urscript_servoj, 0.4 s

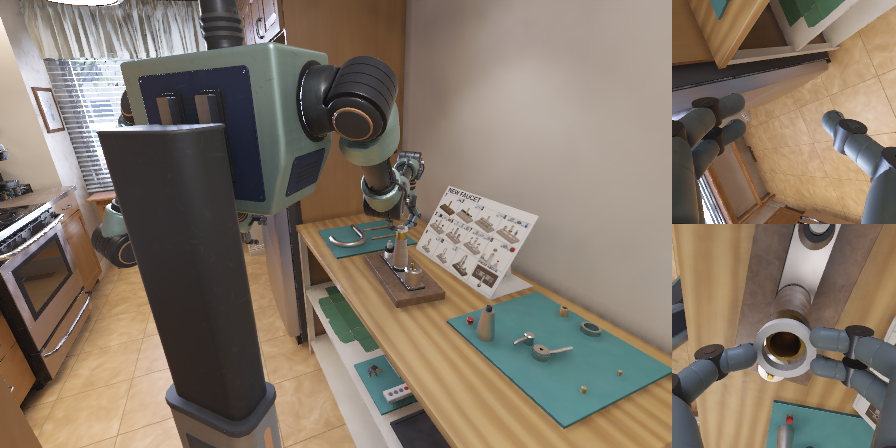R joints 39 -4 62 1 -104 36, 598 -180 1056, -6 8 -100, 83 -55 -9, 36, tips 0 -28 130, 12 25 130, -12 26 130. L joints -23 19 120 1 -55 22, 459 328 1035, 69 13 -72, -71 -8 -70, 60, tips 0 39 145, 12 -38 147, -12 -38 146. Torso joints 940. Base. Camera -434 -426 1498, 84 40 -37, 42 -91 -5
servoj([0.6811, -0.0778, 1.0794, 0.0209, -1.8166, 0.6359]) # right
rq_move(181) # right
set_thumb([0.000, -0.028, 0.130]) # right
set_index([0.012, 0.025, 0.130]) # right
set_middle([-0.012, 0.026, 0.130]) # right
servoj([-0.3937, 0.3267, 2.0976, 0.0097, -0.9549, 0.3761]) # left
rq_move(133) # left
set_thumb([0.000, 0.039, 0.145]) # left
set_index([0.012, -0.038, 0.147]) # left
set_middle([-0.012, -0.038, 0.146]) # left
set_torso([0.940])
set_base([0.000, 0.000, 0.0000])

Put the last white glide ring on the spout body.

servoj([0.6763, -0.0767, 1.0816, 0.0217, -1.8132, 0.6348]) # right
rq_move(211) # right
set_thumb([0.000, -0.019, 0.126]) # right
set_index([0.012, 0.020, 0.128]) # right
set_middle([-0.012, 0.019, 0.128]) # right
set_base([0.000, 0.000, 0.0003])
